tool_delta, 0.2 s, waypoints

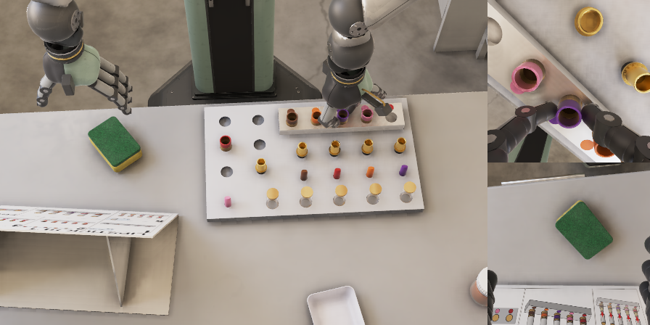R -302 1179 738, 0 100 0, 100 0 3, 126, tips 0 -75 145, 23 74 147, 0 74 147, -23 74 147. L 164 1303 775, 4 100 4, -73 5 -68, 20, tips 0 20 144, 23 -85 142, 0 -18 146, -23 -84 142. Base. Camera 2255, -2 89 46, 100 2 0

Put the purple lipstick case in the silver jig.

R500500500500500500500 L499501485500500501507t500506500i500499499m500495500r500500500 B500500500
